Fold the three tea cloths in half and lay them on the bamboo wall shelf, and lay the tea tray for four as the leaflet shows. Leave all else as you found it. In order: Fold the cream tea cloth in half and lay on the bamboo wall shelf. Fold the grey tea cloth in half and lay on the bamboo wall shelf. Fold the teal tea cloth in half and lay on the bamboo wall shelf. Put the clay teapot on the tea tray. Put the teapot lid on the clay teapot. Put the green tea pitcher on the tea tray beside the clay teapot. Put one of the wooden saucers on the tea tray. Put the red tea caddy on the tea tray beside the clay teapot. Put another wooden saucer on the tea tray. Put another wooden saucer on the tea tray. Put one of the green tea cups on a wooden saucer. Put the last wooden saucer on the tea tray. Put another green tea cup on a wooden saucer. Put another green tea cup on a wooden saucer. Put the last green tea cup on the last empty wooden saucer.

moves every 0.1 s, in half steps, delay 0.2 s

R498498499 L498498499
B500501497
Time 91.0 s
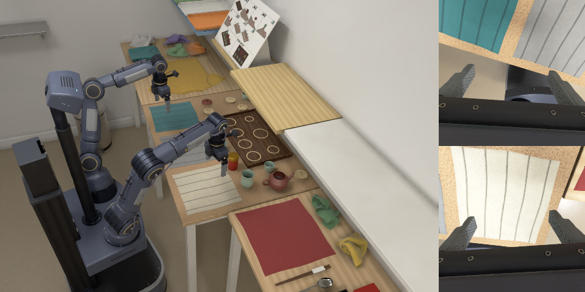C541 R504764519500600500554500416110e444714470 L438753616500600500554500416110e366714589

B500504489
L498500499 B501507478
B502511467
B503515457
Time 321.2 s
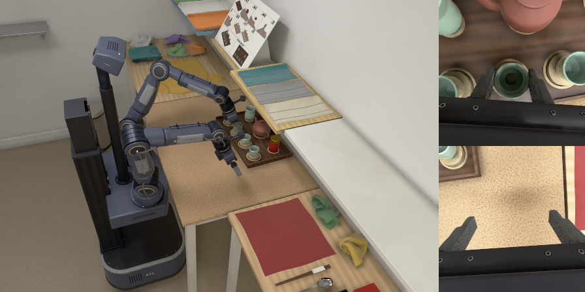C541 R525768526538591513533500406110e430703490 L537787619545589506513500401048e437712632

hold
L497498501
L496500502
hold
L497502501
L497502501
L497502501
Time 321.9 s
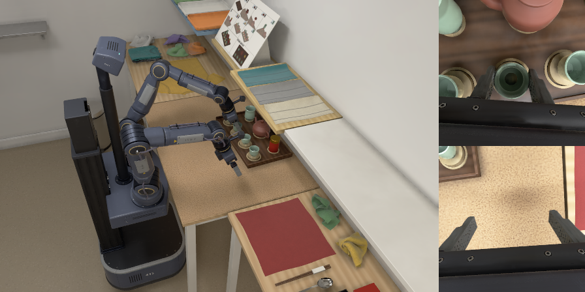C541 R525768526538591513533500406110e430703490 L536787619545589506513500401048e437712632

L499502502
L499504502
L497504501
hold
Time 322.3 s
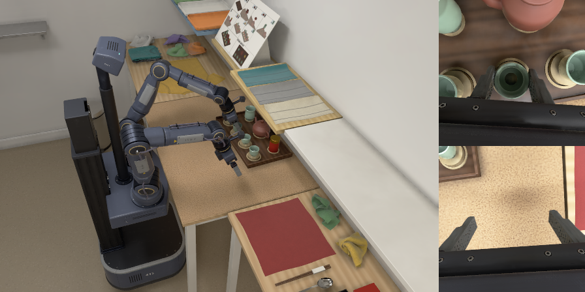C541 R525768526538591513533500406110e430703490 L536788619545589506513500401048e437712632

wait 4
L497500501
hold
hold
L497500501500500500509
hold
hold
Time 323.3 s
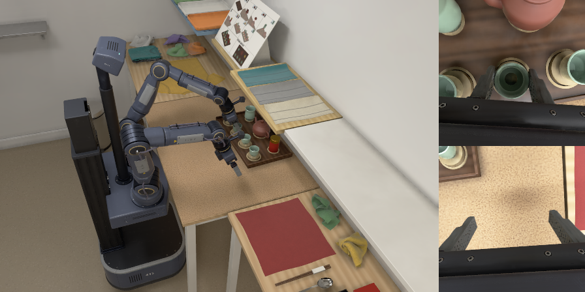C541 R525768526538591513533500406110e430703490 L536788619545589506513500401049e437712632

hold
L500498500500500500508
hold
hold
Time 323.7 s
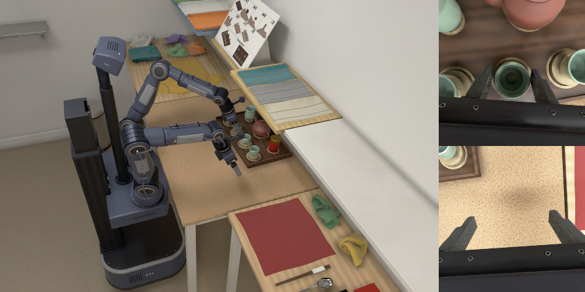C541 R525768526538591513533500406110e430703490 L536789619545589506513500401065e437712632

L497498501
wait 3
L496488500
L491476499500500500504
L485464498
L482462498
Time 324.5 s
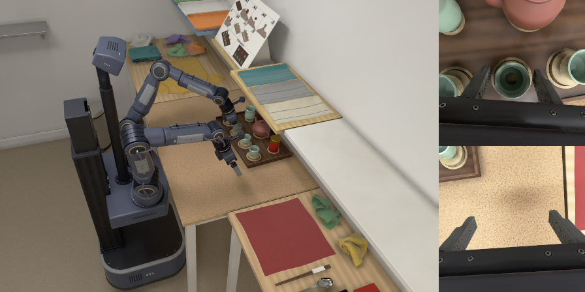C541 R525768526538591513533500406110e430703490 L536786619545589506513500401065e436711632

L479462499
L477466499500500500504
L469470497
L463476495500500500506
